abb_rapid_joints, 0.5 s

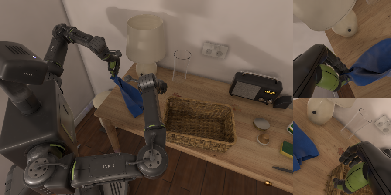R joints 92 20 -79 94 -106 67 -150, 508 59 213, 4 3 -100, 68 73 5, 40, tips 15 19 124, 21 74 125, 4 75 125, -13 75 122, -28 76 109. L joints 126 67 -105 131 87 -102 104, 363 287 228, -13 -14 -98, -71 -68 20, 0, tips 15 -32 124, 21 -48 125, 5 -47 125, -13 -47 122, -28 -49 109. Torso joints 330. Camera 263 -506 863, 23 64 -73, 93 -36 -3
T_ROB_R: MoveAbsJ [92.0,19.6,-78.6,94.0,-106.4,66.8,-150.4], vmax, fine, tool0;
T_ROB_R: g_MoveTo 40.0;
T_ROB_R: Set_thumb [14.8,19.3,124.1];
T_ROB_R: Set_index [20.6,74.0,125.1];
T_ROB_R: Set_middle [4.2,74.5,125.1];
T_ROB_R: Set_ring [-12.8,74.9,121.8];
T_ROB_R: Set_little [-27.7,76.4,108.9];
T_ROB_L: MoveAbsJ [126.5,67.2,-105.0,131.5,87.4,-101.6,103.8], vmax, fine, tool0;
T_ROB_L: g_MoveTo 0.2;
T_ROB_L: Set_thumb [15.2,-32.1,124.1];
T_ROB_L: Set_index [21.0,-47.9,124.9];
T_ROB_L: Set_middle [5.3,-46.6,125.3];
T_ROB_L: Set_ring [-12.8,-47.2,121.6];
T_ROB_L: Set_little [-27.6,-49.0,109.2];
Set_torso [330.5];

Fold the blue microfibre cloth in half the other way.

T_ROB_R: MoveAbsJ [91.8,18.5,-78.8,92.8,-106.5,66.4,-150.9], vmax, fine, tool0;
T_ROB_R: g_MoveTo 40.2;
T_ROB_R: Set_thumb [14.9,19.1,124.1];
T_ROB_R: Set_index [20.6,74.1,125.1];
T_ROB_R: Set_middle [4.3,74.6,125.0];
T_ROB_R: Set_ring [-12.7,75.0,121.8];
T_ROB_R: Set_little [-27.6,76.6,108.9];
T_ROB_L: MoveAbsJ [126.5,68.1,-105.0,131.9,87.7,-102.2,103.7], vmax, fine, tool0;
T_ROB_L: g_MoveTo 0.0;
T_ROB_L: Set_thumb [20.3,-72.6,103.8];
T_ROB_L: Set_index [18.1,-25.2,112.3];
T_ROB_L: Set_middle [4.9,-35.3,118.8];
T_ROB_L: Set_ring [-12.8,-47.1,121.6];
T_ROB_L: Set_little [-27.9,-49.5,109.2];
